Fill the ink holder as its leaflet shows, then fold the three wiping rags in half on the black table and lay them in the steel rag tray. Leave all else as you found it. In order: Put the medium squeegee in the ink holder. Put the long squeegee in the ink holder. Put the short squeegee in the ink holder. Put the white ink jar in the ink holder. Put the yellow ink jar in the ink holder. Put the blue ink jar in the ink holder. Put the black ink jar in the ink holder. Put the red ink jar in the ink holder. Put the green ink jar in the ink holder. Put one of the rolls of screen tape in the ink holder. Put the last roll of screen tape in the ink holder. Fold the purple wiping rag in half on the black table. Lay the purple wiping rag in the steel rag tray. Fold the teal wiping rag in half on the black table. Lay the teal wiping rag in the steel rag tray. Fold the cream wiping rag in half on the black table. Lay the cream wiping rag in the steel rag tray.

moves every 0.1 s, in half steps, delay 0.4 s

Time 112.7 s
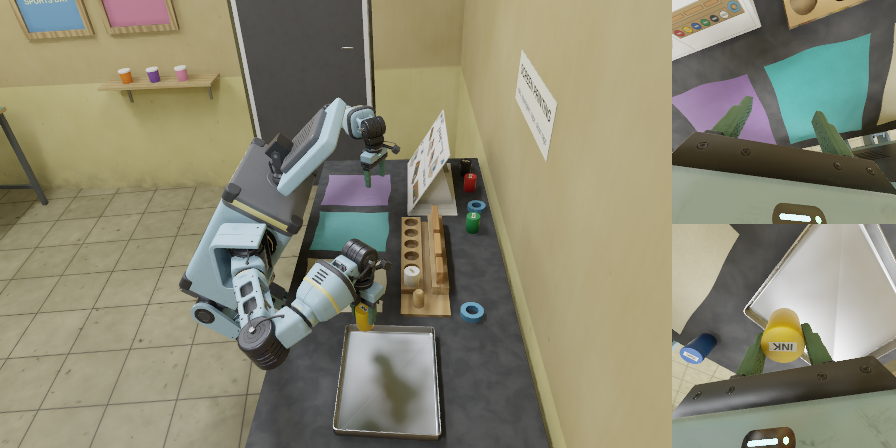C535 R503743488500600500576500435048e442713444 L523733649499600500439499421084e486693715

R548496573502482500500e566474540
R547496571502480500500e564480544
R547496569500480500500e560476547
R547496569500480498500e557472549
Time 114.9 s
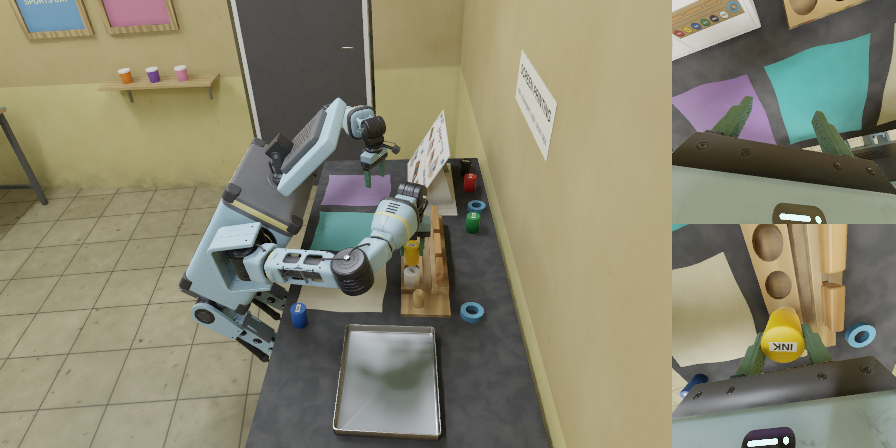C535 R543741548500600500599500486048e497703489 L523733649499600500439499421084e486693715

B499524500
B499528500
B499531500
B499533501
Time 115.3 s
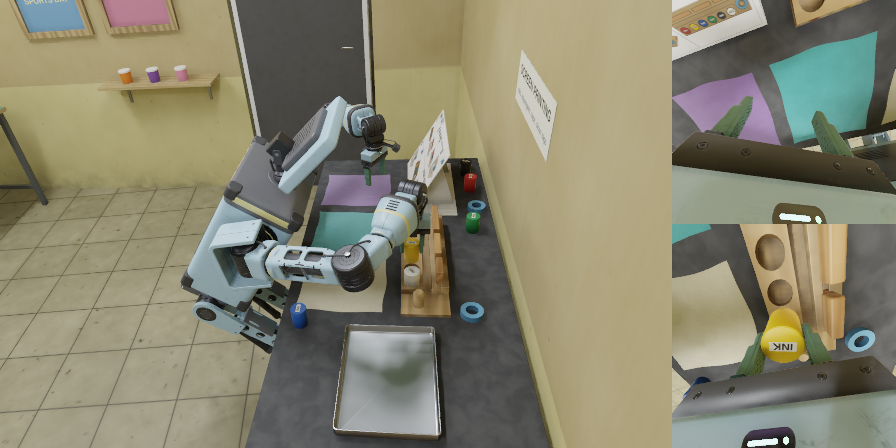C535 R543742553500600500599500486048e497703493 L524733654499600500439499421084e486693720

B499535501
B499536500
B499536500
B499536500
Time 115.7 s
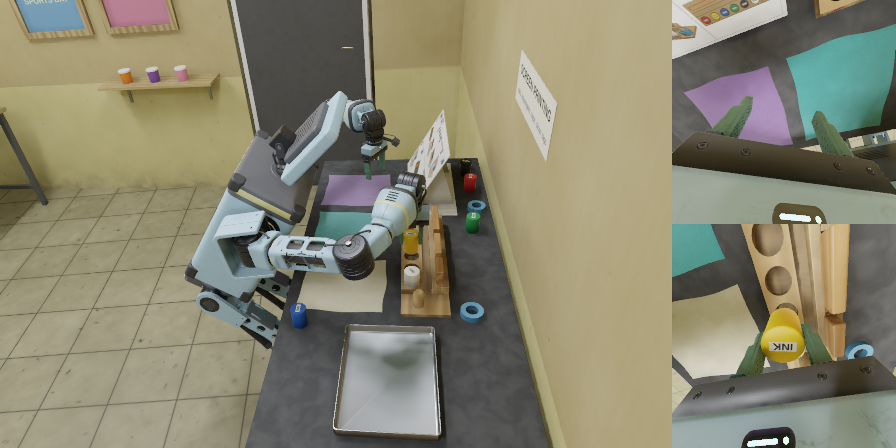C535 R544741565500600500599500486048e498703505 L525733666499600500439499421084e487693732

B499536500
B499535500
B499533500
B499530500
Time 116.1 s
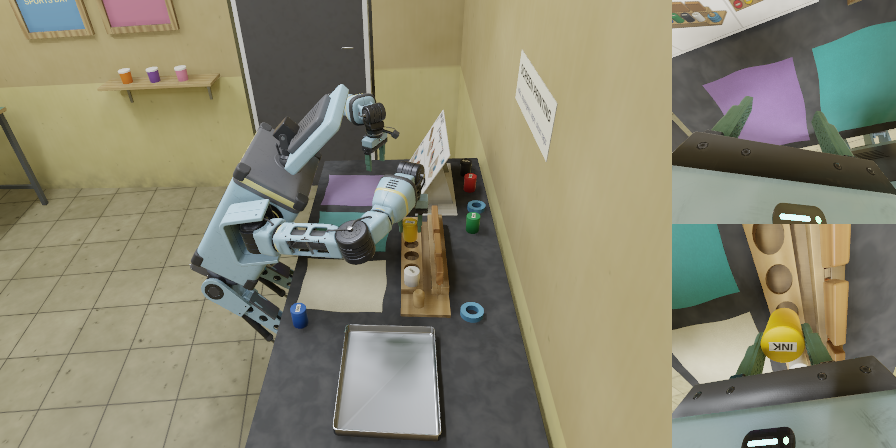C535 R546741581500600500599500486048e500703521 L526733682499600500439499421084e488693748

B499527501
B499524501
B499520500
B500515500
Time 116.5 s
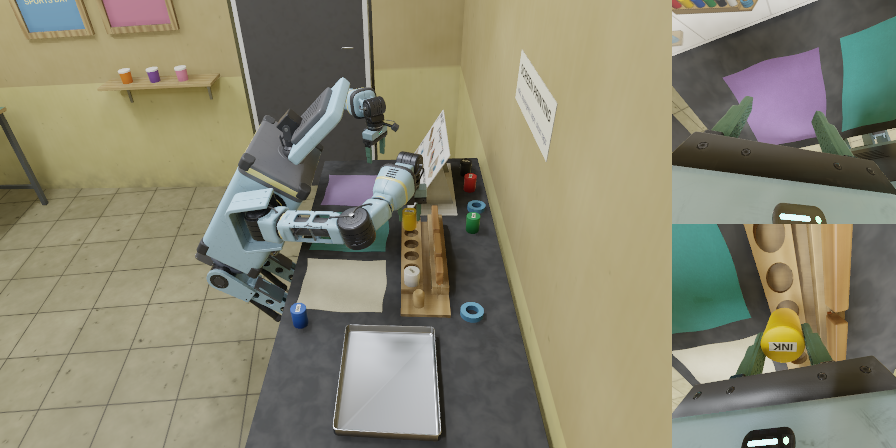C535 R548741596500600499599500486048e501703537 L528733697499600500439499421084e490693763

B500511500
R500500498 B500507500
hold
hold
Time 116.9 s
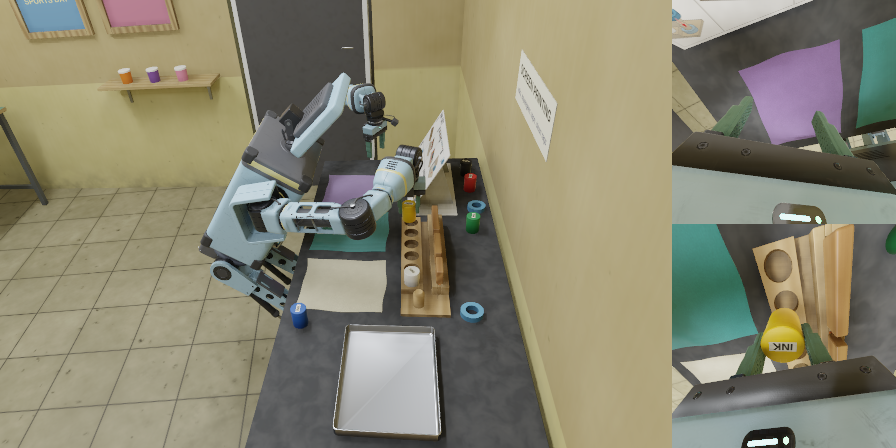C535 R549741607500600499599500486048e503703547 L529733708499600500439499420084e491693774

hold
hold
hold
hold
